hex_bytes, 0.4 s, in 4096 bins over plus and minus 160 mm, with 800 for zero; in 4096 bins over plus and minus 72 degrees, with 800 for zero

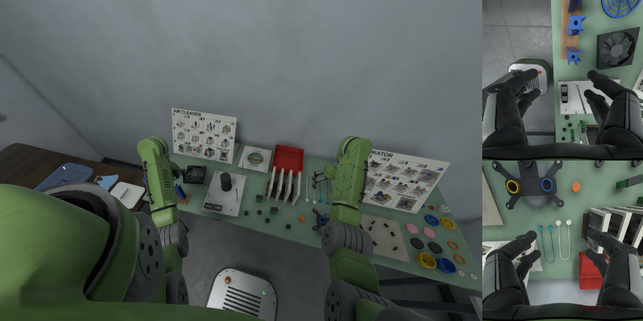R 386 673 381, 0 100 0, -96 0 27, 78, tips 18 -47 146, 18 47 147, -18 47 147, -18 -47 147. L -301 676 384, 0 100 0, 26 0 96, 76, tips 18 46 147, 18 -46 146, -18 -46 147, -18 46 146. Base. Head 16 52. Camera 881, 0 79 62, 100 0 0

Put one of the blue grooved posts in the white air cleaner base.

8158017F480080080061080080080080080080080080080080080080088091593D8097FD8019B28007907F480088B7F480088B7F48007757F4800800800800800
